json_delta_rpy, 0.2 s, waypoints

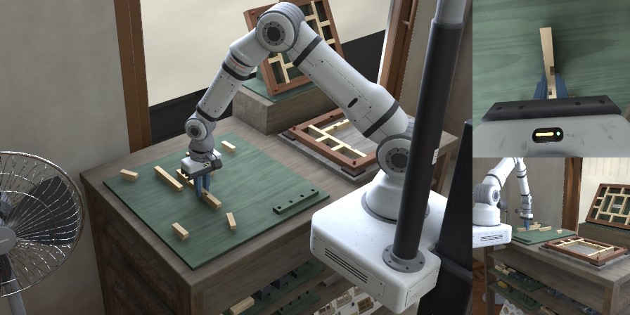R 584 245 30, 0 0 -100, 3 100 0, 15. Camera -490 996 996, 65 -53 -54, -63 -78 1

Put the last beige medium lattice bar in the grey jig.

{"arm": {"position": {"x": -0.6, "y": -6.3, "z": 38.2}, "rotation": {"roll": -0.1, "pitch": -0.2, "yaw": -0.1}, "grip": 0.00}}
